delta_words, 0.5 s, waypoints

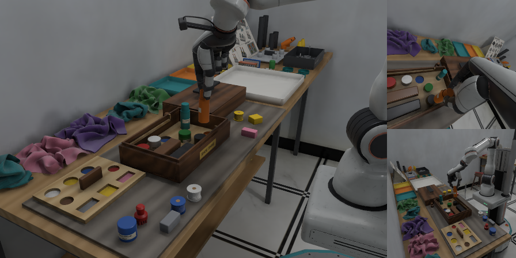R 34 334 934, 0 100 -3, -25 3 97, 9, tips 22 44 176, 23 86 178, 10 64 89, -14 60 80, -31 60 72. Camera 536, 0 44 90, 100 -1 0

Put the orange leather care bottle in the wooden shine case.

R right 20 down 30 away 75 tipaway 2 close 9t501510497i501490497m500500500r500500501l501500500
